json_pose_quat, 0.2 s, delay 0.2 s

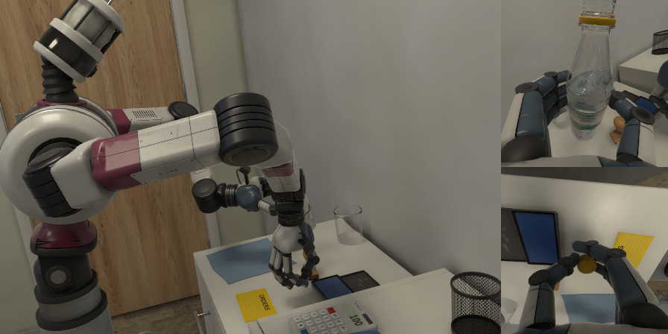R 544 -156 59, -1 0 -100, -99 -14 1, 18, tips 0 -16 143, 23 -8 139, 0 20 146, -23 19 147. L 613 13 202, 88 -48 -2, -46 -82 -36, 51, tips 0 40 145, 23 -28 145, 0 -29 146, -23 -29 146. Camera 218 -1171 668, 23 93 -29, 95 -27 -12
{"right": {"position": [0.544, -0.156, 0.059], "rotation": [0.003, 0.756, -0.655, -0.003], "gripper": 0.018, "thumb": [0.000, -0.016, 0.143], "index": [0.023, -0.008, 0.139], "middle": [0.000, 0.020, 0.146], "ring": [-0.023, 0.019, 0.147]}, "left": {"position": [0.613, 0.013, 0.202], "rotation": [0.048, 0.649, -0.299, 0.698], "gripper": 0.051, "thumb": [0.000, 0.040, 0.145], "index": [0.023, -0.028, 0.145], "middle": [0.000, -0.029, 0.146], "ring": [-0.023, -0.029, 0.146]}}

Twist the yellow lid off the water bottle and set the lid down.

{"right": {"position": [0.544, -0.155, 0.024], "rotation": [0.000, 0.756, -0.654, -0.001], "gripper": 0.003, "thumb": [0.000, 0.007, 0.132], "index": [0.023, -0.007, 0.140], "middle": [0.000, 0.000, 0.138], "ring": [-0.023, -0.004, 0.137]}, "left": {"rotation": [0.047, 0.648, -0.300, 0.699], "gripper": 0.036, "thumb": [0.000, 0.010, 0.138], "index": [0.023, -0.014, 0.142], "middle": [0.000, -0.014, 0.142], "ring": [-0.023, -0.012, 0.141]}}
